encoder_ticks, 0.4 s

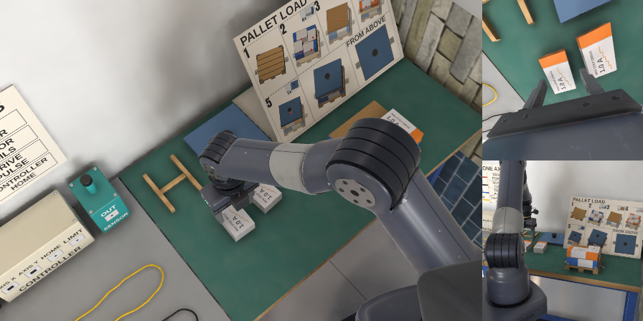R joints -49 48 76 0 55 21, 399 385 60, 0 0 -100, 46 -89 0, 68. Torso joints 530. Camera -82 361 1108, 49 -1 -87, -14 -99 -7
1495,2599,2915,2046,2678,2292,68,530

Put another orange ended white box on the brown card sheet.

1486,2614,2904,2051,2672,2280,68,530
